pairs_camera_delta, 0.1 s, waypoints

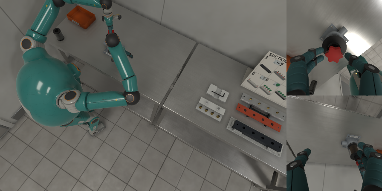R -142 -264 1110, 5 5 100, -96 -28 6, 122, tips 0 -71 145, 12 68 146, -12 68 146. L -230 -457 1240, -5 38 92, 16 92 -37, 53, tips 0 36 145, 12 -35 147, -12 -35 147. Base. Camera 2088, 4 -38 -92

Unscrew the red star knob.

R: position x=+0 y=+0 z=+1 rotation rx=+0.1 ry=-0.3 rz=-0.1 grip=-1 thumb thumb_x=+0 thumb_y=+1 thumb_z=-1 index index_x=+0 index_y=+0 index_z=+0 middle middle_x=+0 middle_y=+0 middle_z=+0 | L: position x=+0 y=+1 z=+1 rotation rx=-1.4 ry=+10.9 rz=+25.2 grip=+1 thumb thumb_x=+0 thumb_y=+0 thumb_z=+0 index index_x=+0 index_y=+0 index_z=+0 middle middle_x=+0 middle_y=-1 middle_z=+0 | base forward=+0 left=+0 turn_left=+0.0
